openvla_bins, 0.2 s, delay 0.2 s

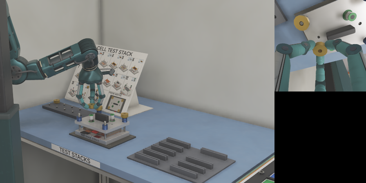R -178 51 1738, 0 96 28, -1 28 -96, 23, tips 0 -20 151, 17 10 152, -17 10 152. Base. Camera 641, 0 -96 -27

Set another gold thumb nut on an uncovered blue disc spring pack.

144 137 97 128 128 128 14 128 128 128 128 128 128 128 128 128 128 128 128
